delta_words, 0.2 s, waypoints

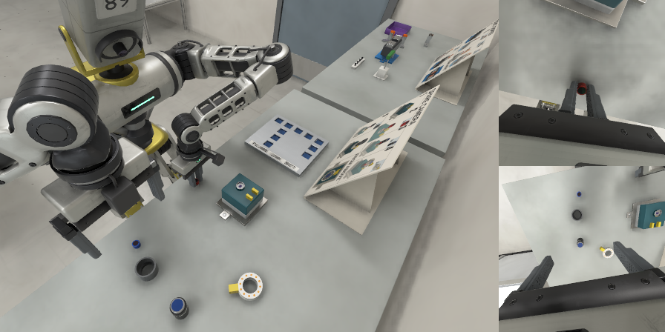R -168 367 196, 0 100 0, 57 0 82, 110. L -131 648 485, 0 100 0, -57 0 -82, 18. Base. Camera 665, 4 76 65, 100 -5 0

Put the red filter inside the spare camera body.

L right 0 tipaway 0 close 5
